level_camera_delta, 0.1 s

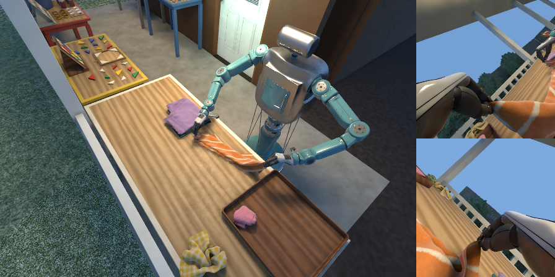R -43 1090 940, -31 79 -53, -40 -61 -68, 0, tips 15 49 123, 23 52 126, 5 44 122. L 361 1004 650, -71 70 -11, 69 72 10, 0, tips 12 -38 125, 21 -48 125, 9 -50 127. Base. Camera 1970, 3 77 64, 100 -4 0

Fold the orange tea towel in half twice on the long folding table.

R504522481504500498500t503522489i496480490m499499499 L496504503500500500501t506470486i497516493m496513494 B500500500
